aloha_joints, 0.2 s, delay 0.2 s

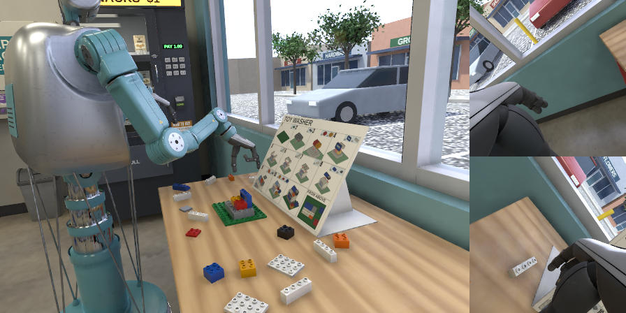R joints 22 17 -20 96 -12 -85 44, 511 -294 73, -8 -14 -99, 87 -49 0, 55, tips 15 -1 124, 15 94 125, 6 44 74. L joints 18 -6 -27 137 -18 -115 15, 396 104 243, 0 0 -100, -100 0 0, 96, tips 15 12 123, 21 -106 124, 4 -106 125. Torso joints 319. Base. Camera -250 -1079 385, 65 72 -24, 73 -68 -7
[0.319, -0.110, -0.476, 2.390, -0.322, -2.010, 0.256, 1.00, 0.015, 0.012, 0.123, 0.021, -0.106, 0.124, 0.004, -0.106, 0.125, 0.386, 0.295, -0.344, 1.672, -0.208, -1.489, 0.775, 0.57, 0.015, -0.001, 0.124, 0.015, 0.094, 0.125, 0.006, 0.044, 0.074, 0.319, 0.000, 0.000, 0.000]

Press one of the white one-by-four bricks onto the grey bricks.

[0.316, -0.110, -0.475, 2.390, -0.321, -2.009, 0.257, 1.00, 0.015, 0.012, 0.123, 0.021, -0.106, 0.124, 0.004, -0.106, 0.125, 0.638, 0.179, -0.434, 1.213, -0.317, -1.503, 1.087, 0.57, 0.015, -0.002, 0.124, 0.015, 0.095, 0.125, 0.006, 0.044, 0.075, 0.319, 0.000, 0.000, 0.000]
